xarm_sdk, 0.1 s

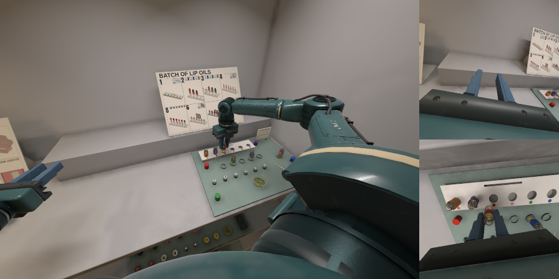R 474 -430 87, 0 1 -100, -17 -99 -1, 21. L 562 141 244, 86 -50 -14, -50 -86 0, 32. Base. Head -37 38. Camera 98 -53 536, 63 -48 -61, -61 -79 0
right.set_servo_cartesian([473.7, -430.1, 87.4, -179.7, 0.2, -9.9])
right.set_gripper_position(162)
left.set_servo_cartesian([562.0, 140.6, 244.2, 178.7, -82.0, -28.9])
left.set_gripper_position(245)
base.move(0.0, 0.0, 0.0)
head.move(-37.4, 37.8)

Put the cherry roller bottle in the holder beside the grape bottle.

right.set_servo_cartesian([491.3, -446.9, 81.1, -179.8, 0.0, -6.8])
right.set_gripper_position(86)
left.set_servo_cartesian([561.8, 140.7, 244.4, 178.7, -82.0, -28.8])
base.move(-0.1, 0.0, 0.0)
head.move(-37.3, 37.7)
